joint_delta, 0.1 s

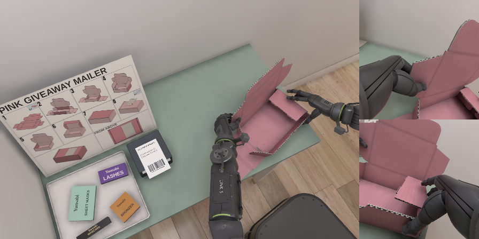R joints 14 41 -48 117 -9 -43 80, 487 -95 839, 35 41 -84, 93 -4 37, 81, tips 12 -8 103, 19 99 100, 3 117 96, -8 80 97, -23 87 86. L joints 70 51 -101 90 10 3 137, 579 124 895, 3 -87 -50, -100 -6 5, 0, tips 13 -33 104, 18 -43 106, 4 -43 105, -11 -41 102, -23 -41 92. Torso joints 734. Base. Camera 372 501 1738, 34 -24 -91, -58 -81 0

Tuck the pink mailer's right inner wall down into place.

R462482522507429497523500t500502501i500499500m500499500r501501500l499501500 L494495502498499497498500t499465478i497527483m500503499r502507497l500500500 B500500500
